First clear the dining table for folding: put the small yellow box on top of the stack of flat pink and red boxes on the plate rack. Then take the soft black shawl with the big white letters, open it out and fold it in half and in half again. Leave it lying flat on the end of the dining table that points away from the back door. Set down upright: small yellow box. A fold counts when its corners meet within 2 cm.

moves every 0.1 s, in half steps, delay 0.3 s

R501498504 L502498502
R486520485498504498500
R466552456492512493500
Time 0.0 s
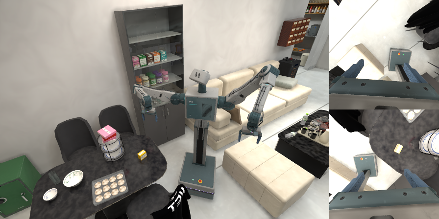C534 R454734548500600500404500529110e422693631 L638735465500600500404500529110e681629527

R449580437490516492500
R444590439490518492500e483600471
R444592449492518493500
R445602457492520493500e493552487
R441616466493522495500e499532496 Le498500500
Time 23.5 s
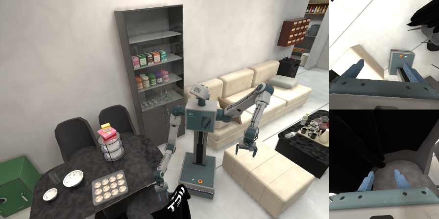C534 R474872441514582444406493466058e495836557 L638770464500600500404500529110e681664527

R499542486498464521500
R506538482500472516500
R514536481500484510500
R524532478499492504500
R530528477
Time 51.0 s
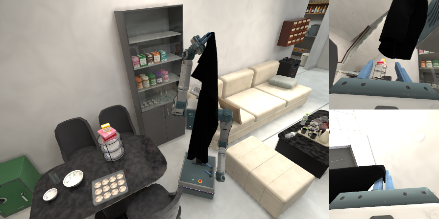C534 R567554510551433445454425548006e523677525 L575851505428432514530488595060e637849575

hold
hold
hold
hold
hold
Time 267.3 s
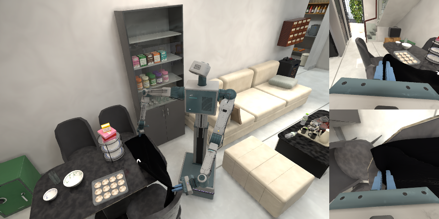C534 R400855633472596506545518412011e441721663 L495779408403521489489501599006e589753493

hold
hold
hold
hold
hold
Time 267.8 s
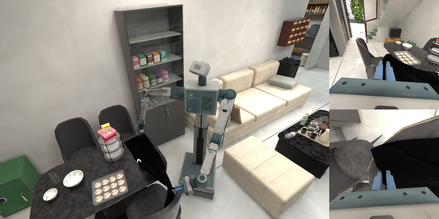C534 R400855634472596506545518412011e441721663 L495779407403521488488500599006e590753493

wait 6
R499496506 L506492499
R498496511 L507488494
R497496515 L508486492
R498496517 L508486492
R496496517 L510486492
R498496517 L510486492
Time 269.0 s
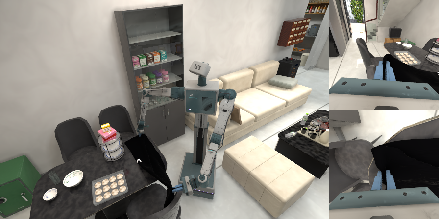C534 R399855634472596506545518412011e441721663 L495779407403521488488500599006e590752493

R499496513
hold
hold
hold
hold
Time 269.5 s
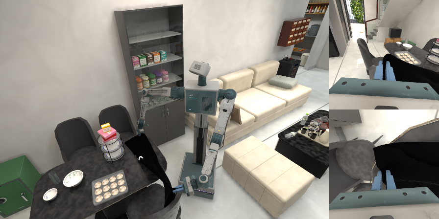C534 R398855637472596506545518412011e441720663 L496777405403521488488500599006e590750491

hold
hold
hold
hold
hold
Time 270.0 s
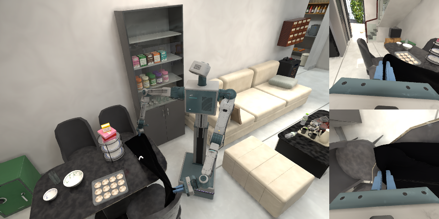C534 R398855637472596506545518412011e441720663 L496777405403521488488500599006e590750491

hold
hold
hold
hold
hold
hold
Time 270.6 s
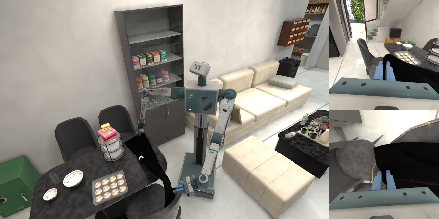C534 R398855637472596506545518412011e441720663 L496777405403521488488500599006e590750491

hold
L503494503
R504496499 L499496506
R503496497 L494500511
R505496493 L493504516
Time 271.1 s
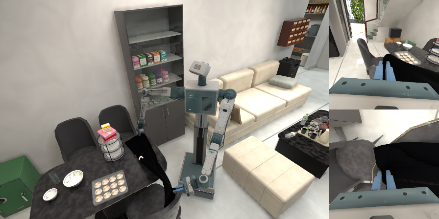C534 R398855637472596506545518412011e441720663 L496777405403521488488500599006e590750491

R505498493 L492506518
R507498492 L491504516
R507498492 L491504516
R506496490 L492502518
R504496491 L490504521
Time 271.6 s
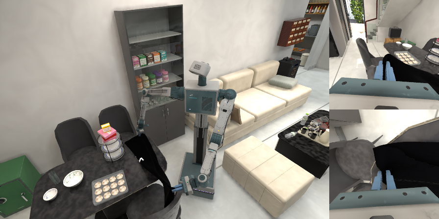C534 R398855636472596506545519412011e441720663 L494778407403521488488500599006e589752493

R504496491 L489502523500502500500
R505496493 L487502525
R505496493 L486498528500504500500
R505496493 L486498530500504502500
R504496491 L486498530498504502500
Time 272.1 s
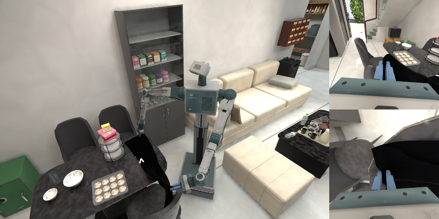C534 R399855634472596506545519412011e441721663 L491780411403521489488500599006e588754496

R506498490 L486500532500504500500
R506498490 L486498530500504500500
R507498492 L486496530500504500500
R507496492 L486500530500504502500
R507496492 L486500530500504502500
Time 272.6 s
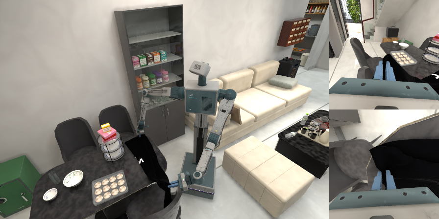C534 R400855632472596506545519412011e441722663 L488781417403521492492501600006e586757500

hold
L496496511
hold
hold
hold
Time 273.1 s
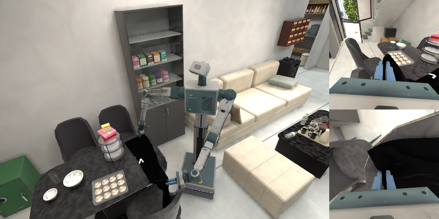C534 R400855630472596506545519413011e441723663 L484781422402521494494500600006e584759503

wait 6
R502504502
R502510502500500502510
R502508502500500502505
R502502502
hold
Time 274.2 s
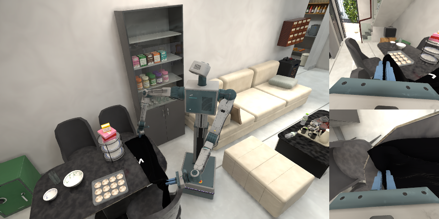C534 R400855630472596506545519413011e441723663 L484781422402521494494500600006e584759503

hold
hold
R502496502500500500508
R501496504
R498496509500500500515
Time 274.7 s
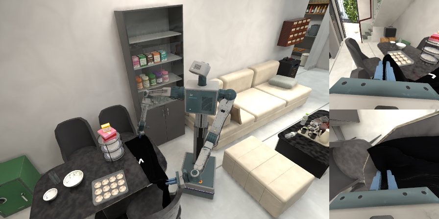C534 R400857630471596506545519413016e443725664 L484781422402521494494500600006e584759503

R496496511
R497496513500500500519
R496496511
R496498511500500500507
R496498511
R499498513
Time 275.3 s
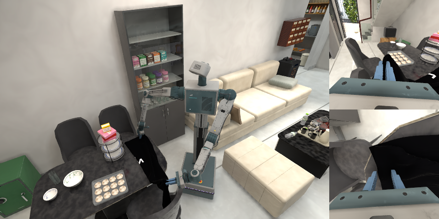C534 R399857632471596506545519413039e443725663 L484781422402521494494500600006e584759503

hold
R499494506500500502500
R499476504502500508500
R498460502501502512500
R498454498499508515500
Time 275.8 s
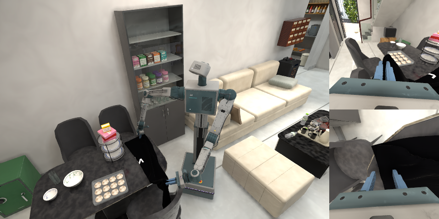C534 R398857634472596506545519413046e443725664 L484781422402521494494500600006e584759503

R497460497497516513500 L504496501
R494472493492526510500
R490482494487534507500
R490490492482540504500
R490492492482544502500
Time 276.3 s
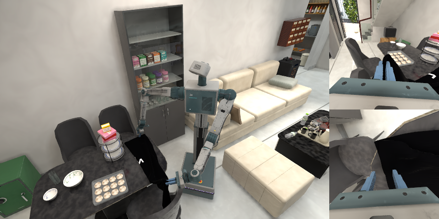C534 R398851634465593507539522411046e438716661 L484781422402521494494500600006e584759503

R492492490482544502500
R490492490482544504500
R490492490482542504500
R490492492482542504500
R492492492482542504500
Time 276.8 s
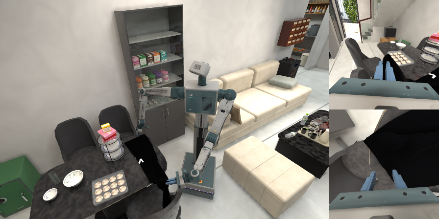C534 R395849632464593507511512401046e435714658 L484781422402521494494500600006e584759503

R492492492480542504500
R492494490480542504500
R490492490482542504500
R490492490482544504500
R492492492484540503500
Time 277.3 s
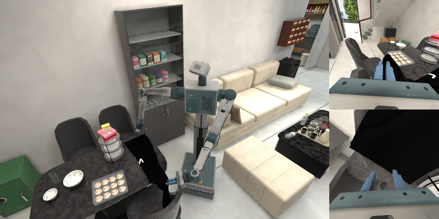C534 R392848629464593506479498402046e434714657 L484781422402521494494500600006e584759503

R495494495488528503500
hold
hold
hold
R500494498494514501500
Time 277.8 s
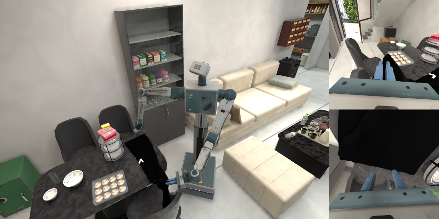C534 R390847627463593506451486414046e434714656 L484781422402521494494500600006e584759503

R495494495488530503500
R492492492482540504500
R490492490480542504500
R490492490480542504500
R488494490482542502500
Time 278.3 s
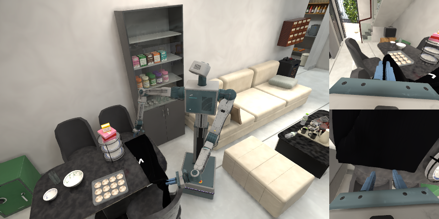C534 R389847627463593506443482420046e434714656 L484781422402521494494500600006e584759503

R488494492482544502500
R488494492482544500500
R488496492482542500500
R486496491483542498500
R486498491483542496500
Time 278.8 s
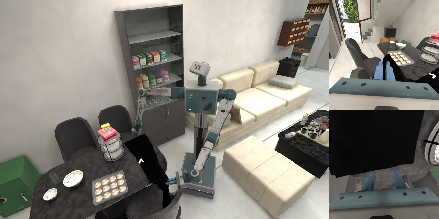C534 R386846624463593505422472445046e433715655 L484781422402521494494500600006e584759503

R486496491483542496500
R484498491481542496500
R484498491481542496500
R484498491481542496500
R484498491483542496500
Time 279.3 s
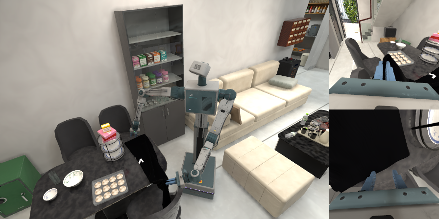C534 R383847622467594504408468477046e433717654 L484781422402521494494500600006e584759503

R484498491483542496500
R484498491483542496500
R484498491481542496500
R484498491481542496500
R483498489481542496500
